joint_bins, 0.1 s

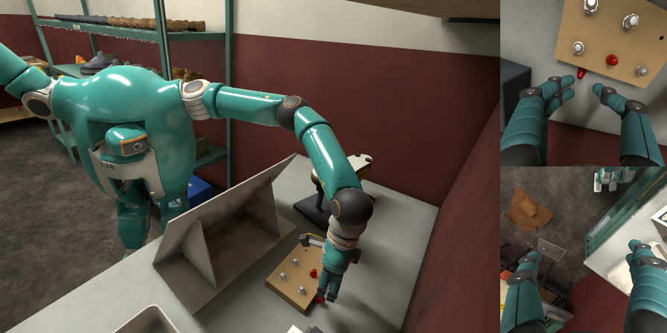R joints -4 147 35 84 -36 101 114, 365 -306 468, 0 0 -100, 0 100 0, 126, tips 0 -75 146, 12 74 147, -12 74 147. L joints 80 78 -90 58 -71 72 145, 500 561 69, 0 0 -100, -88 48 0, 26, tips 0 22 145, 12 -21 147, -12 -21 147. Torso joints 478. Base. Camera 850 334 600, -86 8 -51, 7 100 4

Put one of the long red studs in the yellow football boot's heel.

128 128 128 128 128 128 128 255 128 128 128 128 128 128 128 128 128 127 127 128 127 128 127 128 53 128 128 128 128 128 128 128 128 128 128 128 128 128
